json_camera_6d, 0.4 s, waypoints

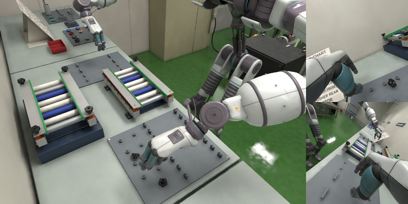R -332 -346 1306, -1 75 66, 53 56 -64, 52, tips 21 22 153, 34 94 155, 9 94 154. L -3 200 697, -37 73 57, 77 -10 63, 23, tips 22 -28 153, 22 -88 155, 9 -54 93. Base. Camera 723, 0 -76 -66
{"right": {"position": [-0.332, -0.346, 1.306], "rotation": [0.847, -0.347, 0.404, 0.532, 0.559, -0.636], "gripper": 0.052, "thumb": [0.021, 0.022, 0.153], "index": [0.034, 0.094, 0.155], "middle": [0.009, 0.094, 0.154]}, "left": {"position": [-0.003, 0.200, 0.697], "rotation": [-0.518, -0.672, 0.530, 0.771, -0.097, 0.630], "gripper": 0.023, "thumb": [0.022, -0.028, 0.153], "index": [0.022, -0.088, 0.155], "middle": [0.009, -0.054, 0.093]}, "base": [0.000, 0.000, 0.000]}

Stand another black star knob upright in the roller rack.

{"right": {"position": [-0.332, -0.345, 1.307], "rotation": [0.846, -0.347, 0.404, 0.532, 0.559, -0.636], "gripper": 0.052, "thumb": [0.021, 0.022, 0.153], "index": [0.034, 0.093, 0.155], "middle": [0.009, 0.093, 0.154]}, "left": {"position": [-0.025, 0.207, 0.718], "rotation": [-0.433, -0.601, 0.671, 0.877, -0.110, 0.467], "gripper": 0.023, "thumb": [0.022, -0.028, 0.153], "index": [0.022, -0.088, 0.155], "middle": [0.009, -0.055, 0.093]}, "base": [0.000, 0.000, 0.000]}
